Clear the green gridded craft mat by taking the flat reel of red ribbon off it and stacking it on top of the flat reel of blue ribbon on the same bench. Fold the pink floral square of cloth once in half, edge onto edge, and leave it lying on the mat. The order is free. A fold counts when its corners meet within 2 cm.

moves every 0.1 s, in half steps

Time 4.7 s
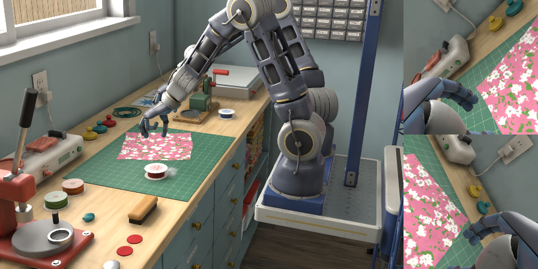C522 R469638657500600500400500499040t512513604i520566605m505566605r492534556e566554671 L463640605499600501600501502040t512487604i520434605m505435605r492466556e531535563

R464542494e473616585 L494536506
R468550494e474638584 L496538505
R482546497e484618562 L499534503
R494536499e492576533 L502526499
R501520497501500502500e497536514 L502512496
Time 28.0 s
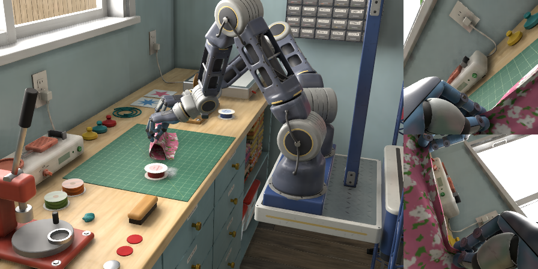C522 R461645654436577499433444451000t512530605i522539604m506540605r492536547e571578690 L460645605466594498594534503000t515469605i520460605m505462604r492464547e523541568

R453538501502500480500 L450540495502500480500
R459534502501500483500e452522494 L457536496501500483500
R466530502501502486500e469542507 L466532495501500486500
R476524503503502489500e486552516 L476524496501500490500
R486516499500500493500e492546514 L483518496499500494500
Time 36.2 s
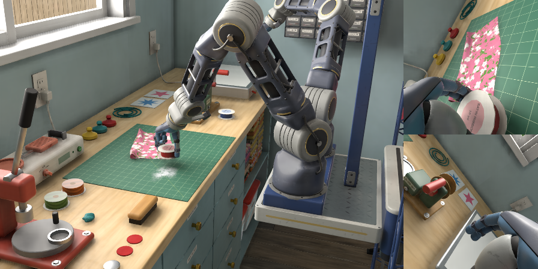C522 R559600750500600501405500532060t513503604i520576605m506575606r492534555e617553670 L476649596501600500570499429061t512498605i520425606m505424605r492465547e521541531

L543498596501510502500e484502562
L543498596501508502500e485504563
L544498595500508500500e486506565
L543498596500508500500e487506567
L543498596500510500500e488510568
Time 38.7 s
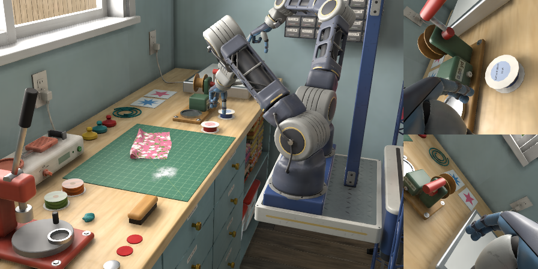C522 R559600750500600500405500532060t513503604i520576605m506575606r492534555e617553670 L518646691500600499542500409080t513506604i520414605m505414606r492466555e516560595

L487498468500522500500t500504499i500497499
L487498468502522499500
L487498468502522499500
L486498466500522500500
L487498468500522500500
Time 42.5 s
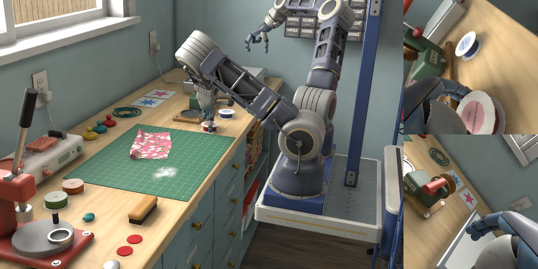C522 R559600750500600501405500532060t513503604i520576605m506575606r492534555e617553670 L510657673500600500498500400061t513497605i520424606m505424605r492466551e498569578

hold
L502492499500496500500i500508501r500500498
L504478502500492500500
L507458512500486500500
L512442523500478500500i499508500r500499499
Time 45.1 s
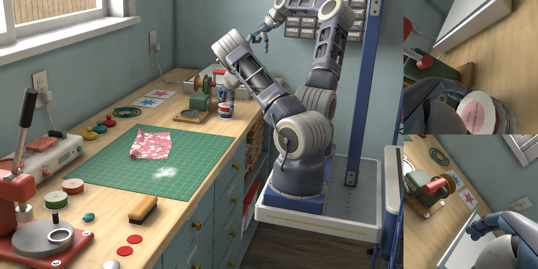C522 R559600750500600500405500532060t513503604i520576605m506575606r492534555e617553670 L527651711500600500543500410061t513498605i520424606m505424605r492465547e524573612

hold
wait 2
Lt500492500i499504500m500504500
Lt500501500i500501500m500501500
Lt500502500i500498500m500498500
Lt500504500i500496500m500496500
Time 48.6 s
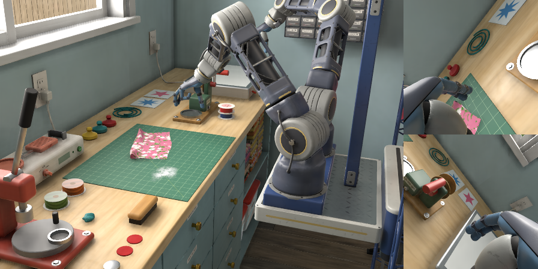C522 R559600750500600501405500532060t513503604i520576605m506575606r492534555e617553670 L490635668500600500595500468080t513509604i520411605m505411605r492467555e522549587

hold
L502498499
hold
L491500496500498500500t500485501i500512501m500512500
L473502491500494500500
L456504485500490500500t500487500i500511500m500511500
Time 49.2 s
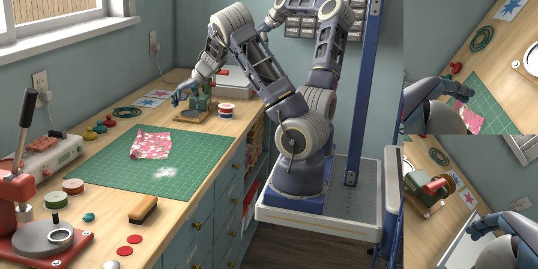C522 R559600750500600500405500532060t513503604i520576605m506575606r492534555e617553670 L487636667500600500596500471065t513499605i520421606m505420605r492467555e521550586

L447504483501486502500t500490500i500509500m500512500
L442506482501484502500t500487500i500510500m500512500
L440506483500484500500t500492500i500511500m500512500
L440506483500486500500t500495500i500510500m500505500
L441506480501486502500t500497500i500506500m500505500
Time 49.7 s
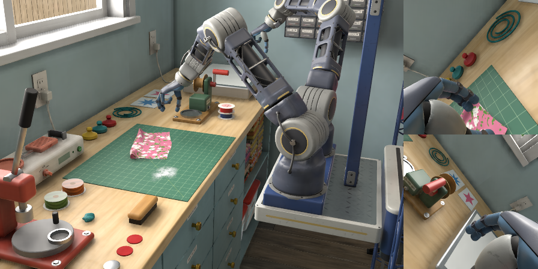C522 R559600750500600501405500532060t513503604i520576605m506575606r492534555e617553670 L471638663500600500599500484037t513485605i520436606m505436606r492467555e516554587

L441506480501486502500t500497500m500504500
L439506481500486500500i500503499m500503499
L440506483500486500500t501492499i499505499m500505499r500499499e472528501
L443506484500484500500t500499500i499500500m500501500r500500501e472530501
L445512482501486502500i500498500m500499500r500500501
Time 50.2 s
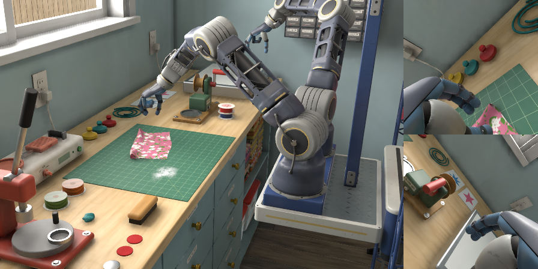C522 R559600750500600501405500532060t513503604i520576605m506575606r492534555e617553670 L454640659500600500600500498025t513479604i519442605m505441605r492466555e509560587

L447520483501492502500r500500501
L457534487500496500500m500499500
L471546492
L488552496
L498546497
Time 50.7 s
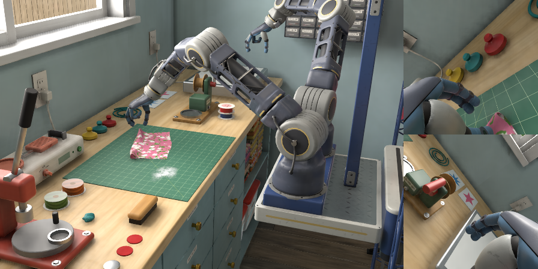C522 R559600750500600501405500532060t513503604i520576605m506575606r492534555e617553670 L444650656500600500600500502030t513482605i520439605m505439605r492466556e504568589

L501536497
L502524499
L502512499
L501504497
hold
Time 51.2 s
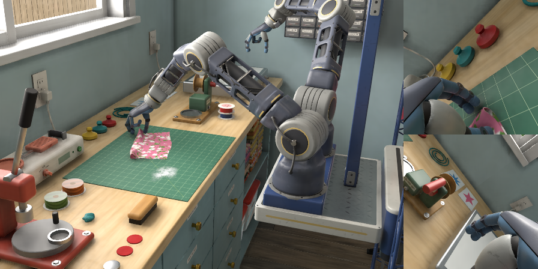C522 R559600750500600501405500532060t513503604i520576605m506575606r492534555e617553670 L444657656500600500600500502030t513482605i520439605m505439605r492466556e503571590

hold
hold
Lt500494500i500504500m500505500
hold
Lt500494500i500504500m500505500
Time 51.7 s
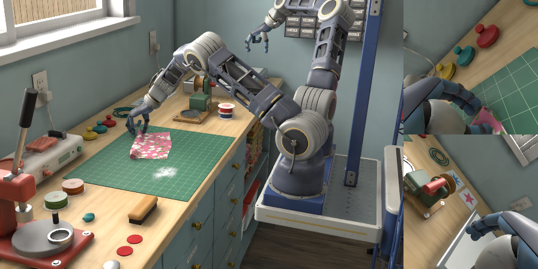C522 R559600750500600500405500532060t513503604i520576605m506575606r492534555e617553670 L444657656500600500600500502021t513477605i520442605m505443605r492466556e503571590

Lt500495500i500504500m500505500
Lt500495500i500504500m500505500
Lt500495500i500504500m500505500
Lt500495500i500504500m500505500
Lt500495500i500504500m500505500
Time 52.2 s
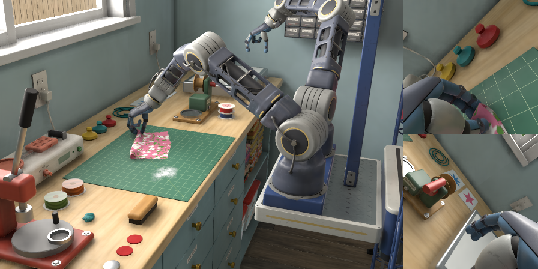C522 R559600750500600501405500532060t513503604i520576605m506575606r492534555e617553670 L444657656500600500600500502008t513470605i520448605m505451605r492466556e503571590

Lt500495500i500504500m500505500
Lt500494500i500505500m500505500
Lt500494500i500505500m500505500
Lt500493499i500505500m500505500
L502498499t500493499i500506500m500506499
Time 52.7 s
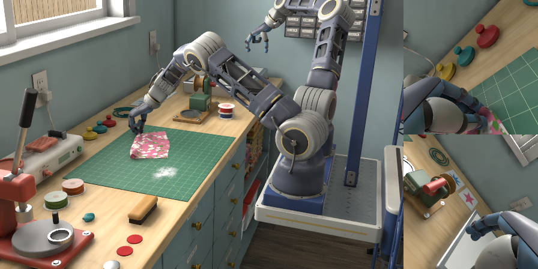C522 R559600750500600501405500532060t513503604i520576605m506575606r492534555e617553670 L444657656500600500600500502000t513466606i520454606m505455607r492466556e503571590

Lt500496499i500506500
Li499507498m500502498
Lt500488497i498505498m499505497
Lt501481494i497507497m499508496r500500498
Lt502475491i497509496m499512494
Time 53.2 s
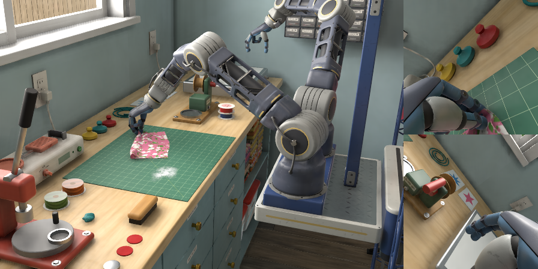C522 R559600750500600501405500532060t513503604i520576605m506575606r492534555e617553670 L444657656500600500600500502000t513466606i520456606m505455607r492466555e503571590

Lt502474490i497511496r500500497
hold
Lr500500498
Lr500500498
Lr500500498
L502498499t501478492i497508497m497510495
L502494499t500493497i499498499m498500497r500500501
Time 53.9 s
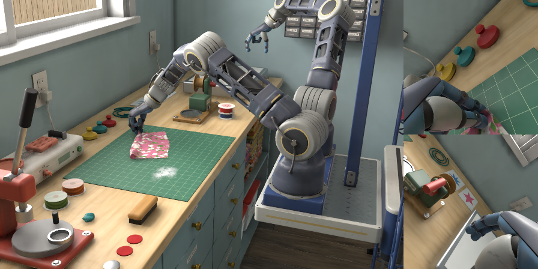C522 R559600750500600501405500532060t513503604i520576605m506575606r492534555e617553670 L444657656500600500600500502000t514466606i521456606m507455607r492466551e503571590

L502490499t499510499i500488500m499488499r500500504
L501488497t500512499i500485500m499485499r500500505
L501484497t500519498i499485499m499485499
L501478497t500512499i499492499m499493499
L501466490t499506500m500498500e502484485
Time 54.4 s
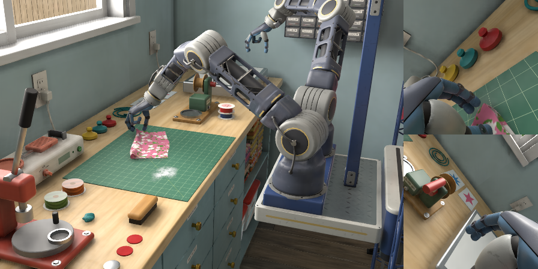C522 R559600750500600500405500532060t513503604i520576605m506575606r492534555e617553670 L444653656500600500600500502029t513481604i520439605m505439605r492466556e504569590

L501452476e504470472
L502454454i500501500e508458460
L504472430e509454450
L503490414e510456444
L502496407500498500500e511458446
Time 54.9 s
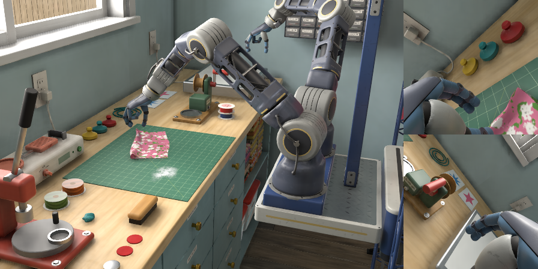C522 R559600750500600500405500532060t513503604i520576605m506575606r492534555e617553670 L444645644499600500600501502030t512482605i520440605m506439605r492466556e506559578

L502498407e512462448
L503498409
L503498409
L503498409
L502508416
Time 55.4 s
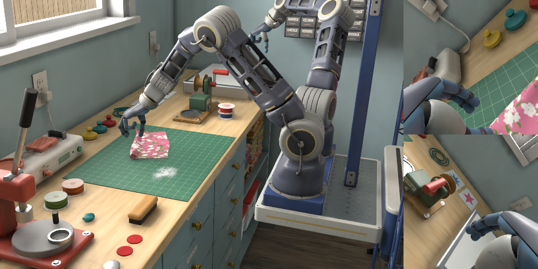C522 R559600750500600500405500532060t513503604i520576605m506575606r492534555e617553670 L444645620499600500600501503030t512482605i520440605m506439605r492466556e511549565

L502524431
L502538450
L501544476e479516496
L502538492
L502526499
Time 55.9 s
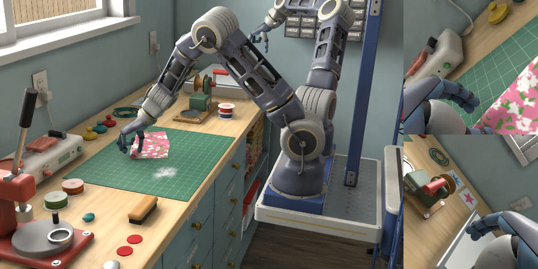C522 R559600750500600501405500532060t513503604i520576605m506575606r492534555e617553670 L445655607500600500600500503030t512482605i520440605m506439605r492466556e509550562

L502514499
hold
hold
hold
Lt500493500i500504500m500505500
hold
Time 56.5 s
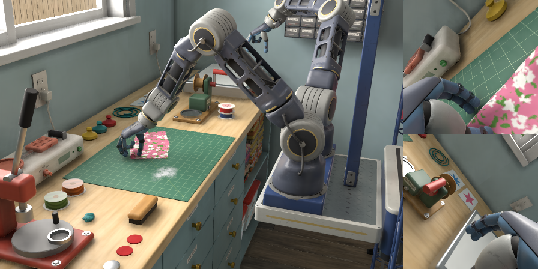C522 R559600750500600501405500532060t513503604i520576605m506575606r492534555e617553670 L445657607499600500600501503028t512481605i520441605m506440605r492466556e508551562

Lt500494500i500504500m500505500
Lt500494500i500504500m500505500
Lt500494500i500504500m500505500
Lt500494500i500504500m500505500
Lt500494499i500504500m500506499
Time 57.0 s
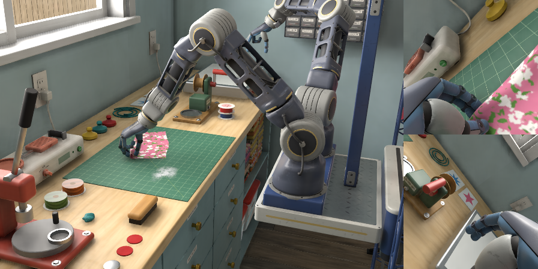C522 R559600750500600501405500532060t513503604i520576605m506575606r492534555e617553670 L445657607499600500600501503010t512471605i520448605m506449605r492466556e508551562

Lt500494499i500504500m500506499
Lt500494500i500505500m500505500
Li500505500m500504500
Lt500496500i500505500m500504500
Lt500493499i500506500m500506500
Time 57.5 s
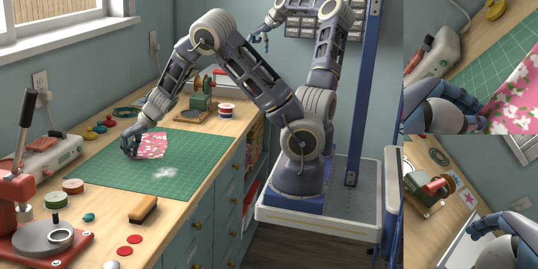C522 R559600750500600501405500532060t513503604i520576605m506575606r492534555e617553670 L445657607499600500600501503000t512466605i520453606m506454606r492466556e508551562

Li500506500
Lt500496499i500507499m499502499
Lt500492498i499505499m499505498
Lt501485495i498507497m499508496r500500498
Lt502479492i497509496m499511494
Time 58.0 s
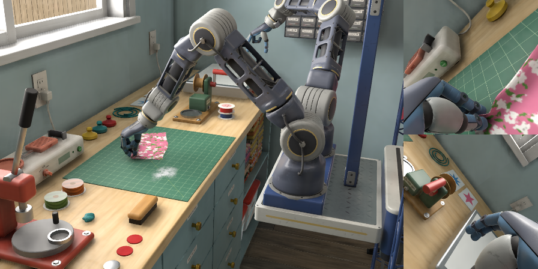C522 R559600750500600501405500532060t513503604i520576605m506575606r492534555e617553670 L445657607499600500600501503000t512467606i521457606m506456607r492466555e508551562

Lt502476491i497510496m499512494r500500497
Li497509496
Lr500500498
Lt502475491r500500498
Lr500500498
Lr500500498
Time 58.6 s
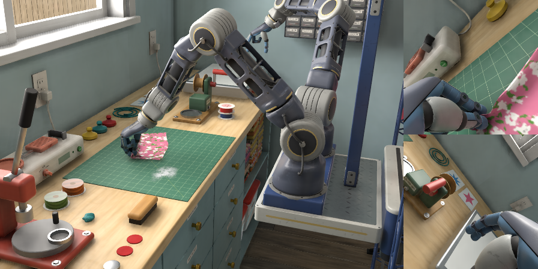C522 R559600750500600501405500532060t513503604i520576605m506575606r492534555e617553670 L445656607499600500600501503000t513467606i521458606m508456607r492466551e508551562

L502500499t501480493i497506497m497508495
L502496499t500499499i500492502m499495499r500500502
L502492499t500520500i500476502m499479500r500500504
L502490499t501524499i500473500m499472499r500500505
L502484499500502500500t500524499i500476499m499476499
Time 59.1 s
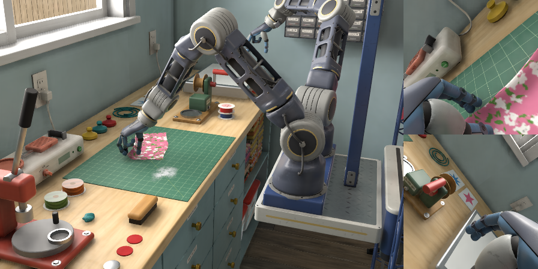C522 R559600750500600501405500532060t513503604i520576605m506575606r492534555e617553670 L445655607500600500600500503036t513484606i521437608m506434606r492466554e508550562

L502480499500504500500t500515498i499487497m499488498
L502464496500506500500i499493498
L504442491500510500500
L508428479500514500500
L516428457500514500500
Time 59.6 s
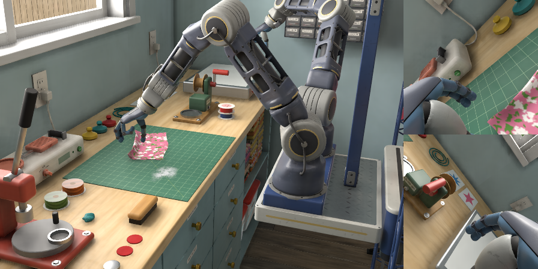C522 R559600750500600500405500532060t513503604i520576605m506575606r492534555e617553670 L446642604500600500600500494055t513494604i520427605m505427605r492466555e515544557

L522436440500514500500
L527448425500514500500
L529458421500514500500
L530460418502516499500
L529462421501516497500
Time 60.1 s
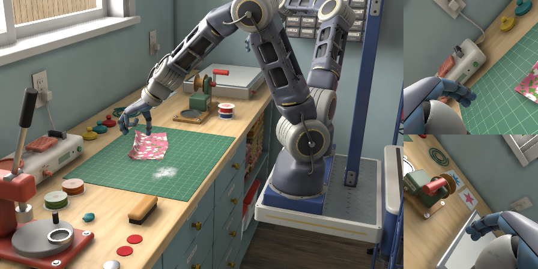C522 R559600750500600500405500532060t513503604i520576605m506575606r492534555e617553670 L453629583499600500598501480055t513494604i520427605m505427605r492466555e532533545

L528464427499514498500
L526466432500512500500
L522468437500512500500e545490458
L521472438499510498500e541494460
L518476449499510498500e534498460
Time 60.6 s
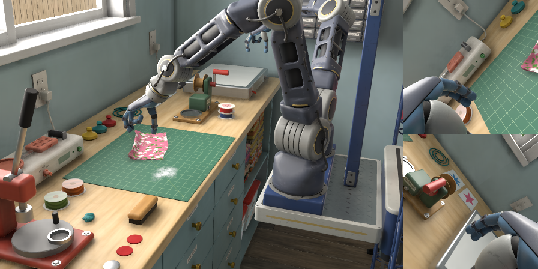C522 R559600750500600500405500532060t513503604i520576605m506575606r492534555e617553670 L459621566500600500595500470055t513494604i520427605m505427605r492466555e545530533

L516480457500508500500e527502460
L511486472e515502472
L504494488500502500500e506500487
hold
L502498499
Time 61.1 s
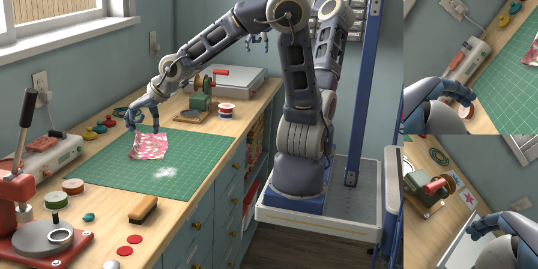C522 R559600750500600501405500532060t513503604i520576605m506575606r492534555e617553670 L460619562500600500594500467055t513494604i520427605m505427605r492466555e549530527

hold
hold
hold
hold
hold
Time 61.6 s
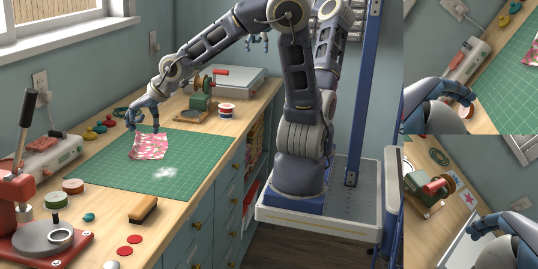C522 R559600750500600501405500532060t513503604i520576605m506575606r492534555e617553670 L460619562500600500594500467055t513494604i520427605m505427605r492466555e549530527

hold
hold
hold
hold
hold
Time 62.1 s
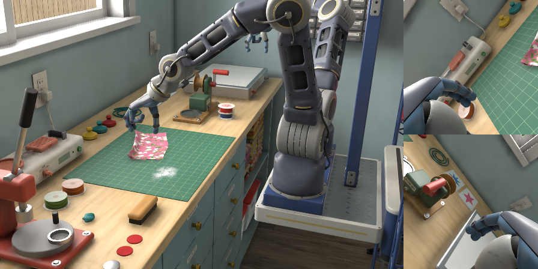C522 R559600750500600501405500532060t513503604i520576605m506575606r492534555e617553670 L460619562500600500594500467055t513494604i520427605m505427605r492466555e549530527

done
